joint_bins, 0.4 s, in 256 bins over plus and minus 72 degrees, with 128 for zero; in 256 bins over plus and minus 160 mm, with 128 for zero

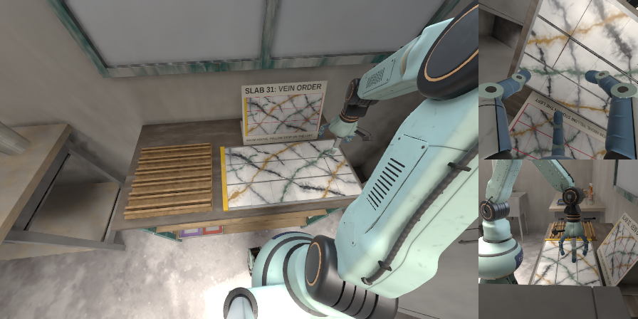R joints 26 23 108 -8 41 -111, 423 -239 171, 1 -14 -99, 0 99 -14, 96, tips 0 -56 147, 48 28 147, -48 28 147. Torso joints 322. Base. Head -6 57. Camera 37 203 710, 54 -5 -84, -10 -100 0

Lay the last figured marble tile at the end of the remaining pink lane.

134 120 131 143 139 112 255 128 113 128 143 136 128 114 136 128 128 128 128 128 128 128
